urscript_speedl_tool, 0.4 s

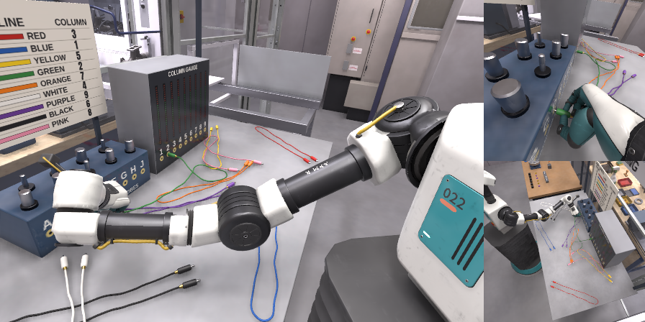R -330 476 550, -43 88 20, 41 0 91, 0, tips 17 35 106, 19 57 107, 7 43 69, -10 40 61, -21 40 55. Base. Camera 515, 4 48 87, 100 -8 0

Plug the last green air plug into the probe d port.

speedl(in_tool([0.021, -0.007, 0.002, 0.00, 0.00, 0.00]), a=5)
rq_move(255)
set_thumb([0.000, 0.000, 0.000])
set_index([0.000, 0.000, 0.000])
set_middle([0.000, 0.000, -0.011])
set_ring([0.000, 0.003, -0.006])
set_little([-0.002, 0.001, -0.007])
set_base([-0.001, 0.000, -0.002])
